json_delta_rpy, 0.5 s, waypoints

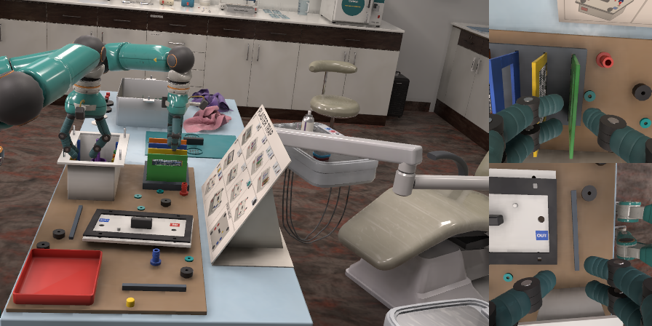R 400 -103 199, -4 2 -100, -100 0 4, 24, tips 0 -21 145, 12 20 147, -12 20 146. L 614 131 145, -2 0 -100, 1 -100 0, 16, tips 0 19 144, 12 -14 145, -12 -14 145. Base. Camera 571 -1431 720, 14 92 -37, 99 -11 10

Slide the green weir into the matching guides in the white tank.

{"right": {"position": {"x": -0.1, "y": 0.4, "z": 0.0}, "thumb": {"thumb_x": 0.0, "thumb_y": -0.1, "thumb_z": 0.0}}, "left": {"position": {"x": 4.1, "y": -3.2, "z": -3.0}, "rotation": {"roll": 0.0, "pitch": -0.4, "yaw": 0.0}, "grip": 0.17, "thumb": {"thumb_x": 0.0, "thumb_y": 1.0, "thumb_z": 1.0}, "index": {"index_x": 0.0, "index_y": -5.0, "index_z": 1.0}, "middle": {"middle_x": 0.0, "middle_y": -5.0, "middle_z": 1.0}}}
